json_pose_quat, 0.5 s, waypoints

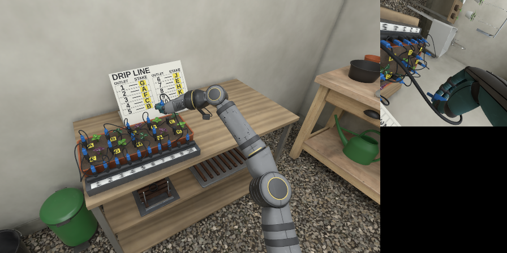R 685 85 1135, 90 22 -37, -24 97 0, 8, tips 13 28 104, 18 48 106, 4 49 106. Base. Camera 70 246 1544, 71 -32 -63, -40 -91 0
{"arm": {"position": [0.685, 0.085, 1.135], "rotation": [0.556, -0.100, 0.822, 0.068], "gripper": 0.008, "thumb": [0.013, 0.028, 0.104], "index": [0.018, 0.048, 0.106], "middle": [0.004, 0.049, 0.106]}, "base": [0.000, 0.000, 0.000]}

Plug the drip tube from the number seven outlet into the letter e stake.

{"arm": {"position": [0.687, 0.085, 1.134], "gripper": 0.000, "thumb": [0.015, 0.045, 0.098], "index": [0.017, 0.035, 0.101], "middle": [0.004, 0.042, 0.103]}, "base": [0.119, -0.045, 0.004]}
